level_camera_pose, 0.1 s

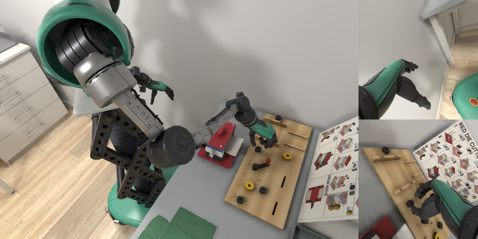R 249 740 545, -2 99 -13, 99 0 -11, 28, tips 15 25 124, 23 68 125, 6 69 125, -10 40 66, -22 39 59. L -176 835 954, 0 100 0, -97 0 -24, 96, tips 15 12 123, 21 -106 124, 4 -106 125, -13 -107 122, -28 -104 102. Base. Camera 1579, -7 72 69, 100 9 0
R562685386498599487599500489028t500500500i500500500m500500500r500500500l500500500 L456709489500600500403500476096t500500500i500500500m500500500r500500500l500500500 B500500500

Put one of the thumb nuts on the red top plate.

R562685386498599486599500488030t500499500i500502500m500501501
